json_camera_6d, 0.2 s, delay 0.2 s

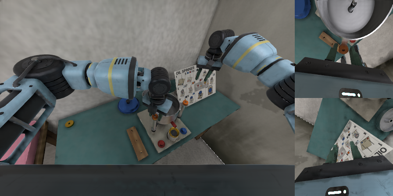R 320 -117 583, 0 67 74, -96 -22 19, 38. L 38 86 471, 0 67 74, 85 39 -36, 38. Base. Camera 635, 0 -67 -74
{"right": {"position": [0.320, -0.117, 0.583], "rotation": [-0.287, 0.709, -0.645, -0.958, -0.216, 0.189], "gripper": 0.038}, "left": {"position": [0.038, 0.086, 0.471], "rotation": [0.534, -0.629, 0.564, 0.845, 0.394, -0.360], "gripper": 0.038}, "base": [0.000, 0.000, 0.000]}

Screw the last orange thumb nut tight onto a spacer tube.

{"right": {"position": [0.320, -0.118, 0.583], "rotation": [-0.286, 0.709, -0.645, -0.958, -0.216, 0.188], "gripper": 0.038}, "left": {"position": [0.038, 0.087, 0.470], "rotation": [-0.312, -0.703, 0.639, 0.950, -0.233, 0.208], "gripper": 0.038}, "base": [0.000, 0.000, 0.000]}
